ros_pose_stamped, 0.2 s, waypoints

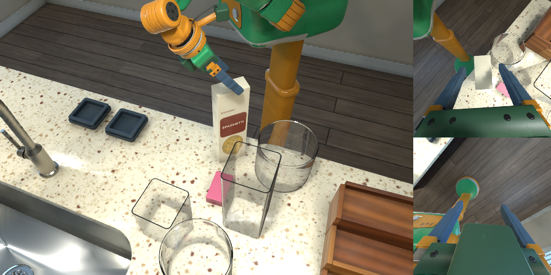R 273 -234 408, 0 0 -100, 0 -100 0, 80. L 267 288 294, -57 1 -82, 2 100 0, 70. Camera 506 791 788, -20 -59 -79, -92 38 -5
right_pose: {position: {x: 0.2726, y: -0.2341, z: 0.4079}, orientation: {x: -1.000, y: 0.000, z: 0.000, w: 0.001}}
right_gripper: {position: 0.0800}
left_pose: {position: {x: 0.2668, y: 0.2876, z: 0.2935}, orientation: {x: -0.009, y: -0.954, z: -0.004, w: 0.300}}
left_gripper: {position: 0.0700}

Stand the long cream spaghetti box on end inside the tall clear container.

right_pose: {position: {x: 0.2728, y: -0.2340, z: 0.4078}, orientation: {x: -1.000, y: 0.000, z: -0.001, w: 0.000}}
left_pose: {position: {x: 0.2627, y: 0.2879, z: 0.2650}, orientation: {x: -0.014, y: -0.954, z: -0.006, w: 0.300}}
